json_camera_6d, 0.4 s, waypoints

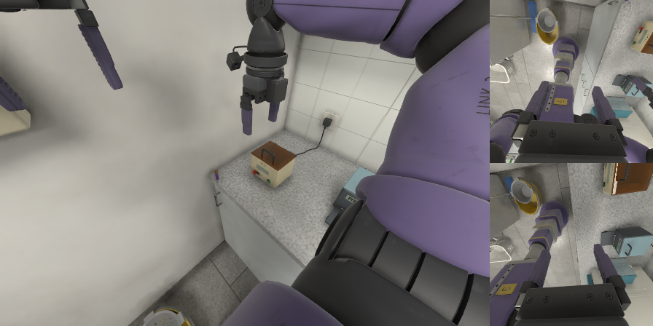R 34 -87 344, 0 73 68, 73 -47 50, 68. L -175 -77 158, 0 73 68, 73 -47 50, 68. Camera 573, 0 -73 -68
{"right": {"position": [0.034, -0.087, 0.344], "rotation": [-0.687, -0.494, 0.533, 0.727, -0.467, 0.504], "gripper": 0.068}, "left": {"position": [-0.175, -0.077, 0.158], "rotation": [-0.687, -0.495, 0.532, 0.727, -0.468, 0.503], "gripper": 0.068}}

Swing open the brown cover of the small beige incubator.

{"right": {"position": [0.033, -0.055, 0.374], "rotation": [-0.687, -0.495, 0.532, 0.727, -0.467, 0.504], "gripper": 0.068}, "left": {"position": [-0.175, -0.044, 0.189], "rotation": [-0.687, -0.496, 0.531, 0.726, -0.468, 0.503], "gripper": 0.068}}
